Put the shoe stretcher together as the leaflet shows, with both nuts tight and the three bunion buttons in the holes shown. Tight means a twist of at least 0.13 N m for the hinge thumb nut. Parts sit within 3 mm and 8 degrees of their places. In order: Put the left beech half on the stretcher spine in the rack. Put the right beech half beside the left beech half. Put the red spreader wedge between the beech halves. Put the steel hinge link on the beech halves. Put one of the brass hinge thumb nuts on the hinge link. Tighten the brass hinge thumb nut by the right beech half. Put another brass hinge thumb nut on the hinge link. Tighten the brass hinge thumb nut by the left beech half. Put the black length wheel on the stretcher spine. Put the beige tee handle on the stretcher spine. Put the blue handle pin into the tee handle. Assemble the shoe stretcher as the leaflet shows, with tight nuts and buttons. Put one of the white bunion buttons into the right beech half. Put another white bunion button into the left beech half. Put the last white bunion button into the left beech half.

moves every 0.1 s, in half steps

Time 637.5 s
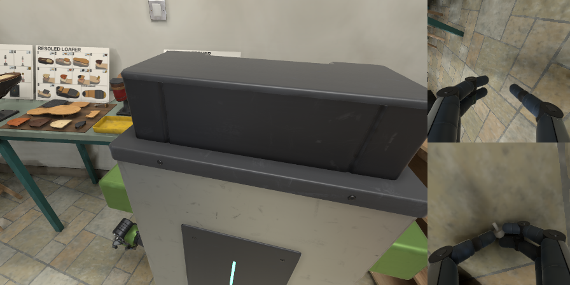C534 R594818436501600502444502417006t500487629i512514631m488506629e578707354 L385765392441579518580559506036t500527645i512475646m488474646e482710346

hold
R500496500
R500492500
R500490500
R499490498
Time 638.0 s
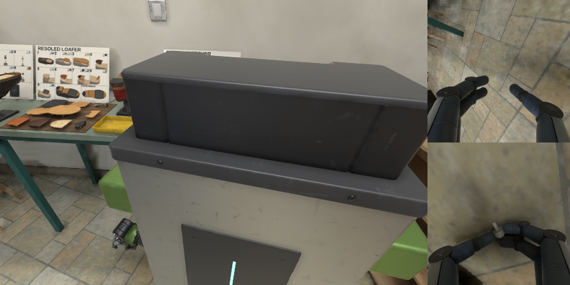C534 R594817436501600502444502417006t500487629i512514631m488506629e578708353 L385765392441579518580559506036t500527645i512475646m488474646e482710346

R501492497
hold
hold
hold
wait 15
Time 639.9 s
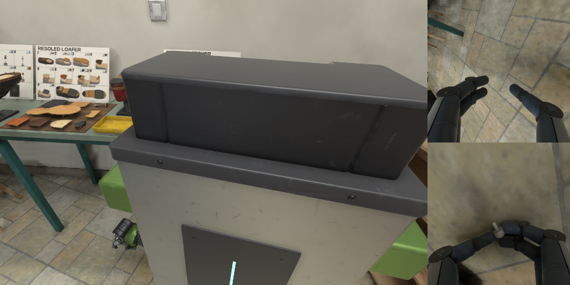C534 R594816436501600502444502417006t500487629i512514631m488506629e578708352 L385765392441579518580559506036t500527645i512475646m488474646e482710346

Rt500501500i500495497
hold
hold
hold
